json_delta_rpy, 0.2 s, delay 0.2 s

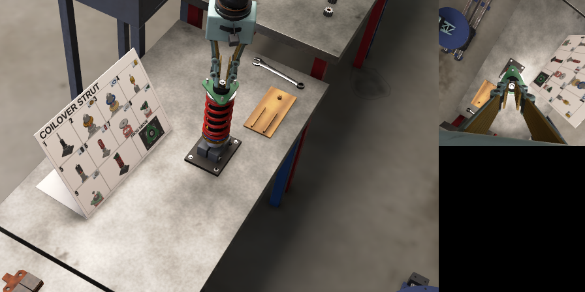R 920 22 324, 1 0 -100, 90 43 1, 16. Camera 431 1146 1520, 25 -59 -77, -87 -48 9

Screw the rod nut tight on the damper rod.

{"arm": {"position": {"x": -0.4, "y": 0.0, "z": -0.1}, "rotation": {"roll": -0.1, "pitch": -0.4, "yaw": -17.6}, "grip": 0.00}}
